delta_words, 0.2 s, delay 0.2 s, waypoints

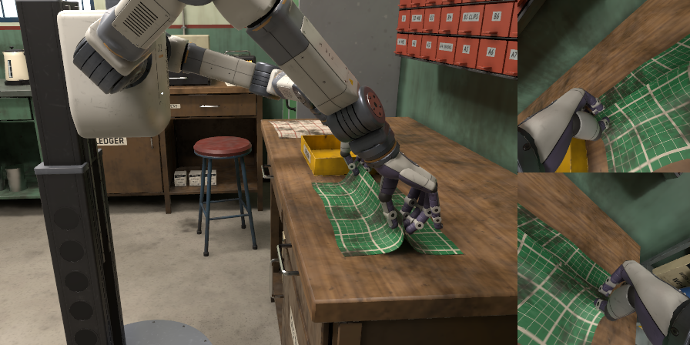R 251 331 701, 0 100 0, 99 0 10, 0, tips 16 30 123, 20 44 123, 7 45 124, -12 47 122, -27 88 110. L 224 332 976, 0 100 0, -100 0 -10, 0, tips 17 -48 120, 20 -62 126, 5 -65 123, -13 -62 122, -27 -63 109. Base. Camera 1236, 0 32 95, 100 1 0

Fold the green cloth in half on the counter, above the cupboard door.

R right 33 up 45 away 2 tipaway 0t503528489i499487494m498494496r500501500l500501500 L right 36 up 46 away 3 tipaway 0 close 1t502483491i500520493m500501500r500502500l500501500 B500500500
